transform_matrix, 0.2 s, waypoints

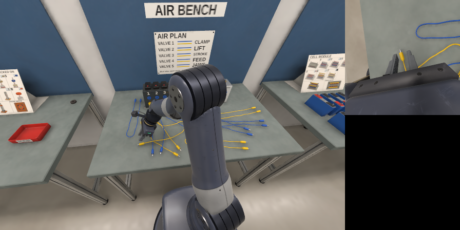R 435 276 69, -6 50 -86, 99 12 0, 26. Base. Camera 21 145 657, 69 -8 -72, -11 -99 0
matrix: -0.106 0.992 -0.061 0.435 0.855 0.122 0.504 0.276 0.508 0.002 -0.861 0.069; gripper: 0.026
base: 0.000 0.000 0.000

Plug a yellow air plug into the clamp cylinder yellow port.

matrix: -0.121 0.990 -0.070 0.427 0.853 0.140 0.504 0.278 0.508 0.001 -0.861 0.063
